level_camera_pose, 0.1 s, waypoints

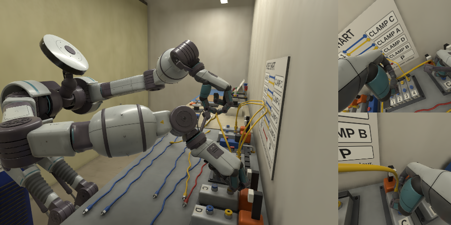R 195 358 573, 33 91 24, 59 0 -81, 0, tips 24 43 133, 27 72 136, 9 54 82. L 181 173 756, 8 100 -1, -97 8 25, 0, tips 25 -48 134, 28 -66 137, 9 -56 79. Base. Camera 433, 0 22 98, 100 -1 0
R549589393533591524559500419000t500500500i500500500m500500500 L545543439508600499403508525000t500500500i500500500m500500500 B500500500

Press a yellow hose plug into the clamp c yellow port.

R549589393533591525559500419000t501506498i501494497m500501497 Lt501492496i502509495m500501501 B501500500
